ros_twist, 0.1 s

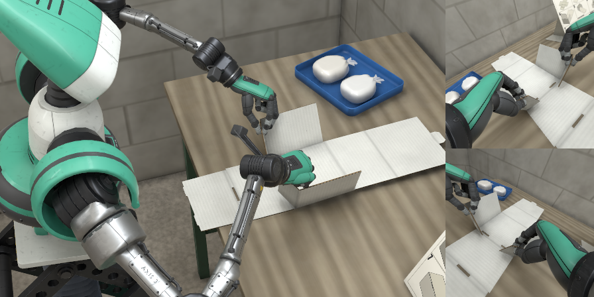R 488 -91 105, 1 38 -93, 96 27 12, 0, tips 15 40 124, 23 50 125, 6 53 124, -11 43 56, -22 41 51. L 491 94 104, -1 -37 -93, -95 30 -12, 0, tips 16 -38 124, 23 -50 125, 6 -49 124, -10 -42 56, -22 -42 51. Base. Camera 85 -1217 1253, 17 73 -66, 96 -27 -5

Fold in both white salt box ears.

right_twist: {linear: {x: 0.000, y: 0.000, z: 0.000}, angular: {x: 0.00, y: 0.00, z: 0.00}}
right_gripper: {position: 0.000}
right_thumb: {thumb_x: 0.000, thumb_y: 0.000, thumb_z: 0.000}
right_index: {index_x: 0.000, index_y: 0.000, index_z: 0.000}
right_middle: {middle_x: 0.000, middle_y: 0.000, middle_z: 0.000}
right_ring: {ring_x: 0.000, ring_y: 0.000, ring_z: 0.000}
right_little: {little_x: 0.000, little_y: 0.000, little_z: 0.000}
left_twist: {linear: {x: 0.000, y: 0.000, z: 0.000}, angular: {x: 0.00, y: 0.00, z: 0.00}}
left_gripper: {position: 0.001}
left_thumb: {thumb_x: 0.000, thumb_y: 0.000, thumb_z: 0.000}
left_index: {index_x: 0.000, index_y: 0.000, index_z: 0.000}
left_middle: {middle_x: 0.000, middle_y: 0.000, middle_z: 0.000}
left_ring: {ring_x: 0.000, ring_y: 0.000, ring_z: 0.000}
left_little: {little_x: 0.000, little_y: 0.000, little_z: 0.000}
cmd_vel: {linear: {x: -0.261, y: 0.038}, angular: {z: 0.00}}
